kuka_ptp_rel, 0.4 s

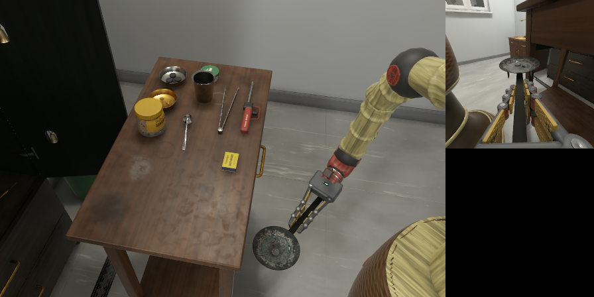R joints 25 55 50 66 49 76 6, 415 43 709, -23 91 -34, 97 25 1, 18. Torso joints 248. Camera 94 557 1689, 54 -38 -75, -56 -83 1

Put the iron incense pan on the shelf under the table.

PTP_REL {A1 -0.03, A2 0.46, A3 -0.22, A4 -0.21, A5 0.02, A6 -0.01, A7 0.00}
GRIP(0.2)
SET_torso({t1 -10.4})
